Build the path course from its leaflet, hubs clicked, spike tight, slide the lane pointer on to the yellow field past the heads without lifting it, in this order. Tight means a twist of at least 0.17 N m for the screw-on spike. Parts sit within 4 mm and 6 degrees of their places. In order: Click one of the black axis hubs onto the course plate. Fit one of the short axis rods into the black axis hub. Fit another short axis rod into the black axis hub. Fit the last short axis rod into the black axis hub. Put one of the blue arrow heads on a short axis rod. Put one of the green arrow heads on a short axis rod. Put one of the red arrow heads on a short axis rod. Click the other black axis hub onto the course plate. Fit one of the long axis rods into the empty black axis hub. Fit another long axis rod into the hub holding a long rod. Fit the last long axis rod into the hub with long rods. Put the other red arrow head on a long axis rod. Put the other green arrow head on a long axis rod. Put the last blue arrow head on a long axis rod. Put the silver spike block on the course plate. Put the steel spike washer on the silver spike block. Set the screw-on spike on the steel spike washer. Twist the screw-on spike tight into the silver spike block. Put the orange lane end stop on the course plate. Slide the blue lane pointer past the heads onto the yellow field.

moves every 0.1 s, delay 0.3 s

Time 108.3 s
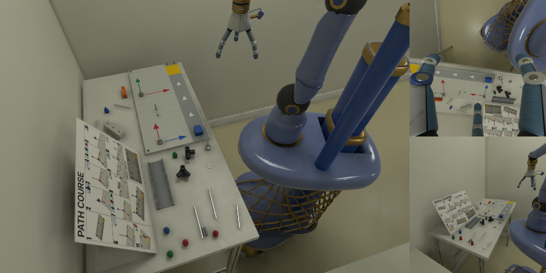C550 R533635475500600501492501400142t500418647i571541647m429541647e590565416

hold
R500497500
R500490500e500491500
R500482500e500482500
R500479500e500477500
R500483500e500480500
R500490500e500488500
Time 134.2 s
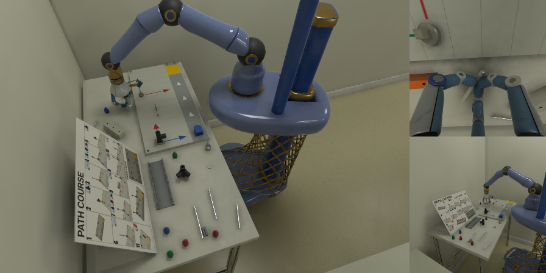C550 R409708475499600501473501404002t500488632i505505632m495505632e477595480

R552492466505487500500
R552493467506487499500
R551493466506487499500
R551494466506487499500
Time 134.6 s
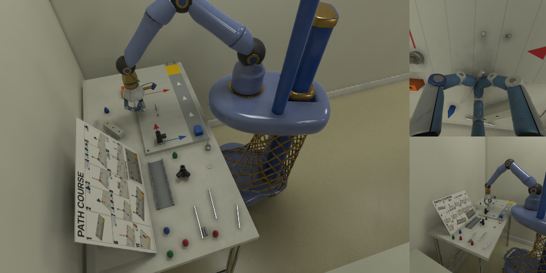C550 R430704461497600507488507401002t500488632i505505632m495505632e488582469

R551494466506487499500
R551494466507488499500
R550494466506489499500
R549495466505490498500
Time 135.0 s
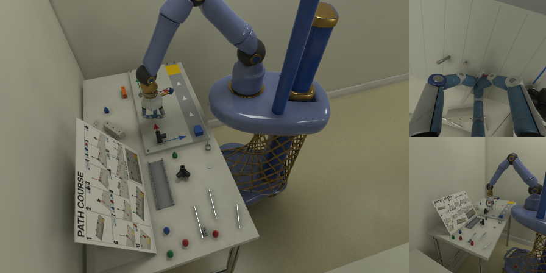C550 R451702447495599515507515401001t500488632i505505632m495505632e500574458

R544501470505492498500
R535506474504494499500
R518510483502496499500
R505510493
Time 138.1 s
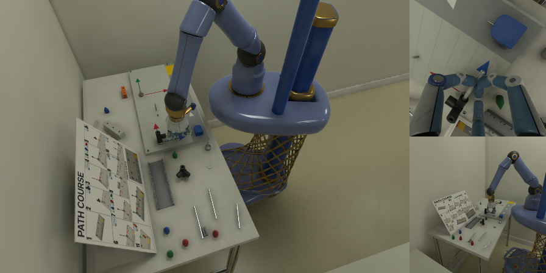C550 R471704425493597524528526407001t500488631i505505632m495505632e506575443

hold
hold
R500500500
hold
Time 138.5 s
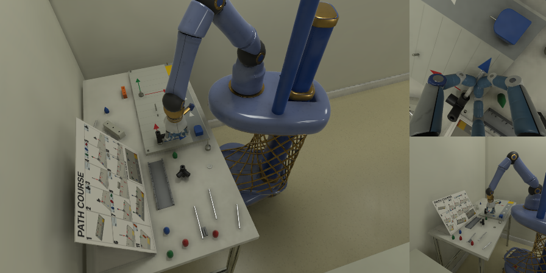C550 R470704425493597524528526407001t500488631i505505632m495505632e505575443

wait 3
Rt500514490i484489483m516489482
Rt500503496i497496493m503496493
Rt500494501i509503500m490504500
Rt500491502i512505501m488505501
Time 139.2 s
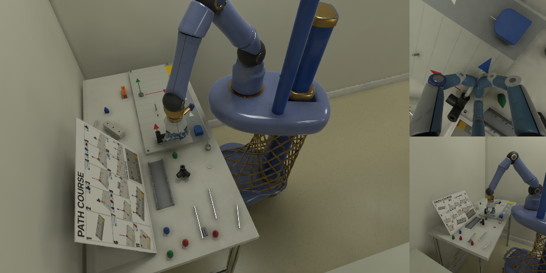C550 R470704425492597524528526407001t500488631i505505632m495505632e505575443

Rt500491502i511504502m489504502
Rt500496501
hold
Rt500501500
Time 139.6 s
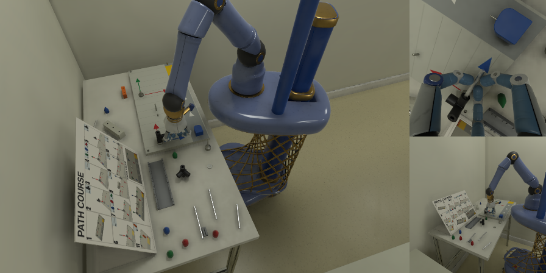C550 R470704425492597524528526407021t500480633i515509632m485509632e505575443

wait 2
R500496499
R500492497
R505486489499503501500
R512482479499507502500
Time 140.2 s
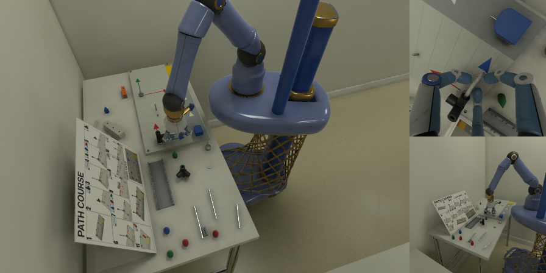C550 R470703425492597524528526407024t500480633i518510633m482510633e505575443

R521486467497514503500
R529495456496521504500
R532501451495527504500
R533503450494530505500
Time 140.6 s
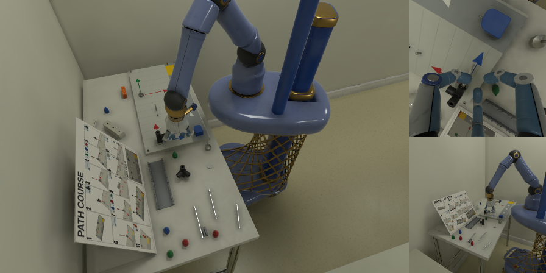C550 R475697416492597523517524404024t500480633i518510633m482510633e510573442

R533503450493533505500
R533503450493535505500
R533503451493536504500
R533503451492537503500
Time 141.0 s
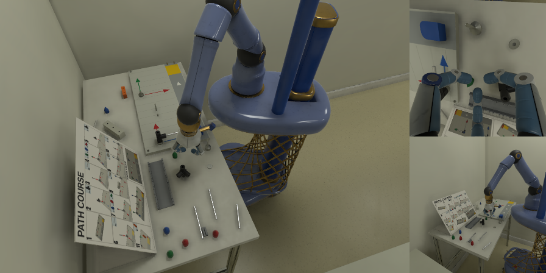C550 R488698395494598518474516405024t500480633i518510633m482510633e517575432

R533503451492537503500
R533504450493536502500
R533504450494535502500
R532504450494533501500
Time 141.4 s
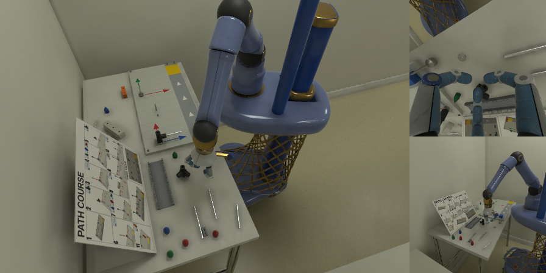C550 R502699374497599511428505430025t500480633i518510633m482510633e524580421

R533505450494530501500
R532505451494527500500
R529509455495523500500
R525513461496519499500
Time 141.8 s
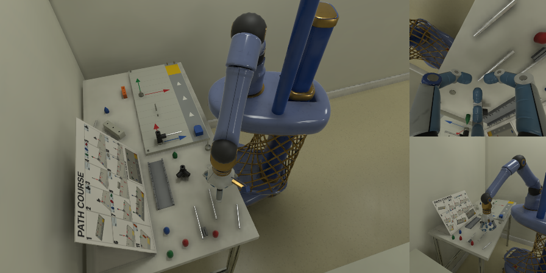C550 R516701353499600505404500471025t500480633i518510633m482510633e533588411

R516515475497512500500
R506513490498505500500
R499508499
R498504501
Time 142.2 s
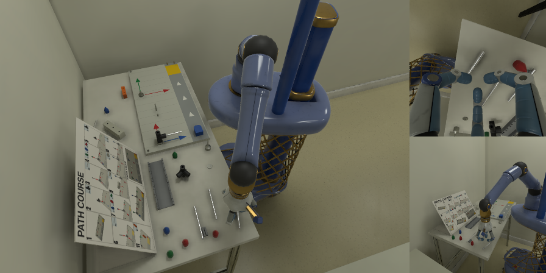C550 R526706336500600501400500499025t500480633i518510633m482510633e540599403

hold
hold
hold
R500500500
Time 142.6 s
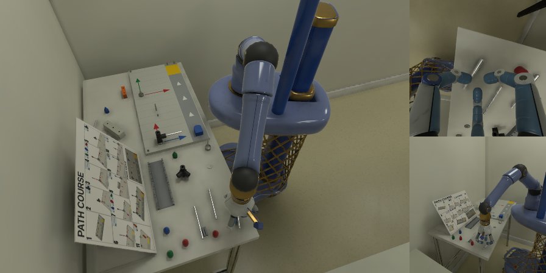C550 R526708336500600500400500499025t500480633i518510633m482510633e539600402

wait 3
R500502500
R501504501500501500500
R501505501
R501505500500501500500
R501505500
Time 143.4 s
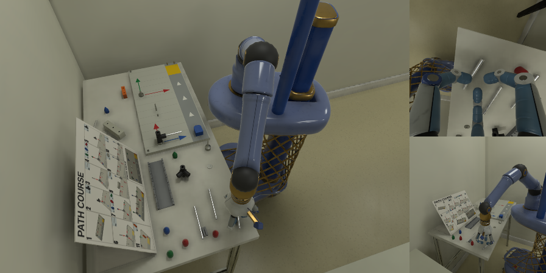C550 R526709336500600500400500500025t500480633i518510633m482510633e540600402

R501506500500501500500
R501506501
R501506501
R501505500
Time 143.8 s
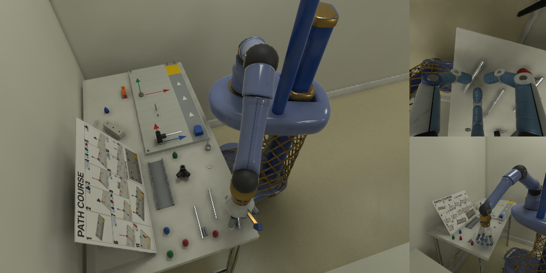C550 R527711336500600500400500501025t500480633i518510633m482510633e540602401

R501505500
R501505500
R500506500
R500506500
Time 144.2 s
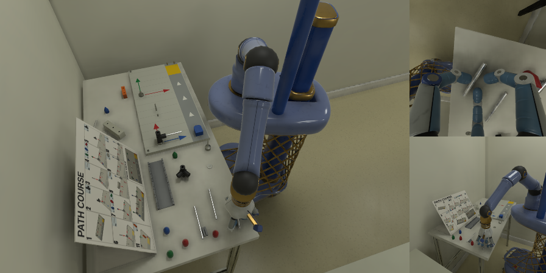C550 R527714336500600500400500502025t500480633i518510633m482510633e540603400

R500506501
R500500500
R500499500i500500501
hold
